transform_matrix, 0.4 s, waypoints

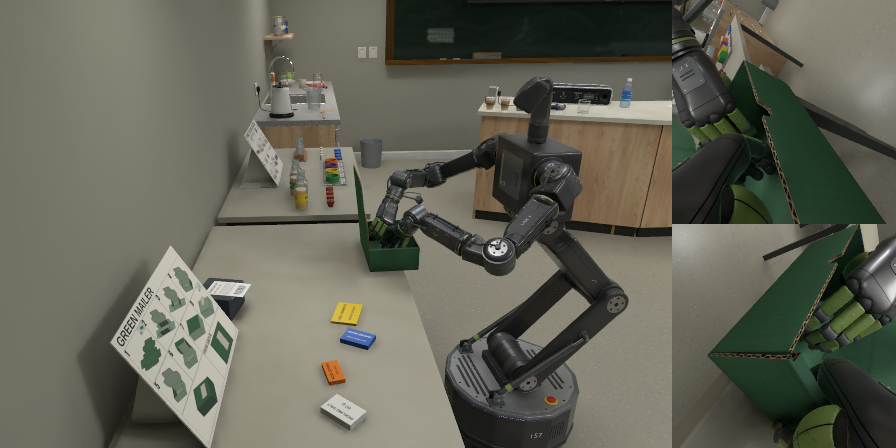R 531 -149 826, 49 -25 -84, 15 97 -20, 5, tips 16 48 121, 21 67 125, 4 68 125, -12 67 122, -27 70 109. L 506 16 815, 33 -5 -94, 5 100 -3, 89, tips 7 3 124, 19 -103 124, 4 -98 125, -13 -99 122, -27 -97 106. Base. Camera 895 1636 1610, -11 -92 -38, -99 12 -1
right matrix: -0.862 0.145 0.486 0.531 0.025 0.969 -0.246 -0.149 -0.507 -0.200 -0.838 0.826; gripper: 0.005; thumb: 0.016 0.048 0.121; index: 0.021 0.067 0.125; middle: 0.004 0.068 0.125; ring: -0.012 0.067 0.122; little: -0.027 0.070 0.109
left matrix: -0.944 0.049 0.327 0.506 0.035 0.998 -0.048 0.016 -0.329 -0.034 -0.944 0.815; gripper: 0.089; thumb: 0.007 0.003 0.124; index: 0.019 -0.103 0.124; middle: 0.004 -0.098 0.125; ring: -0.013 -0.099 0.122; little: -0.027 -0.097 0.106
base: 0.000 0.000 0.000

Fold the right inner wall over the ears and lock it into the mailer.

right matrix: -0.858 0.148 0.492 0.533 0.029 0.970 -0.241 -0.152 -0.513 -0.193 -0.837 0.828; gripper: 0.000; thumb: 0.017 0.060 0.115; index: 0.020 0.058 0.123; middle: 0.004 0.061 0.123; ring: -0.012 0.063 0.121; little: -0.027 0.066 0.109
left matrix: -0.949 0.050 0.311 0.504 0.039 0.998 -0.042 0.021 -0.312 -0.028 -0.950 0.802; gripper: 0.074; thumb: 0.014 0.001 0.125; index: 0.021 -0.096 0.126; middle: 0.004 -0.097 0.125; little: -0.028 -0.099 0.105
